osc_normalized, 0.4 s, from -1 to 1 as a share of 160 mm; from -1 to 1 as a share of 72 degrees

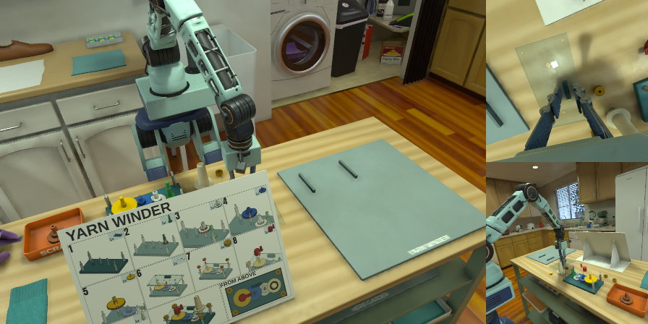R 558 70 36, 0 0 -100, -12 -99 0, 28. Base. Camera 1270 -192 740, -74 28 -61, 39 92 -6

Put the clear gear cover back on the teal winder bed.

[0.005, 0.001, -0.019, 0.000, 0.000, 0.000, 0.59, 0.000, 0.000, 0.000]
